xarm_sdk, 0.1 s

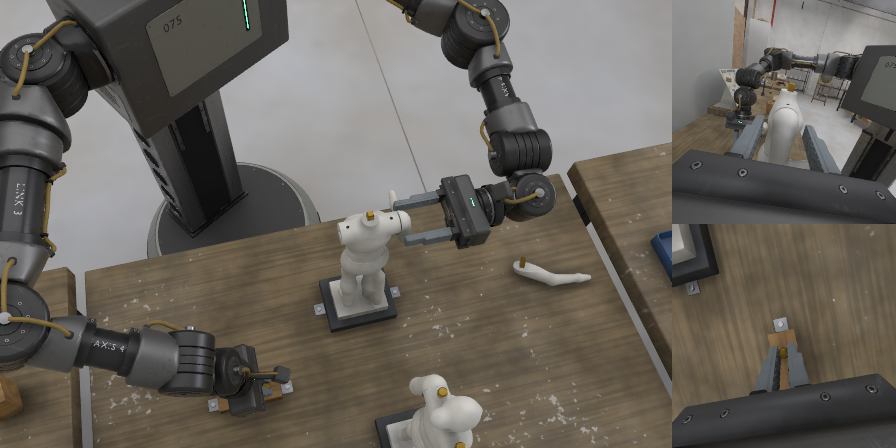R 555 -302 59, 14 27 -95, 85 -52 -2, 12. L 583 11 332, -53 -85 1, -85 53 -1, 53. Base. Camera 793 -386 1149, -31 34 -89, 71 70 2
right.set_servo_cartesian([555.0, -301.5, 58.6, -178.7, -17.8, 58.2])
right.set_gripper_position(89)
left.set_servo_cartesian([582.9, 11.0, 332.1, -51.0, -89.0, 109.3])
left.set_gripper_position(412)
base.move(0.0, 0.0, 0.0)

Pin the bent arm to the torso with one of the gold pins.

right.set_servo_cartesian([555.4, -302.6, 84.3, -178.7, -17.8, 58.2])
right.set_gripper_position(0)
left.set_servo_cartesian([599.8, 41.7, 323.4, -194.9, -88.3, 254.2])
base.move(-0.2, 0.0, 0.0)
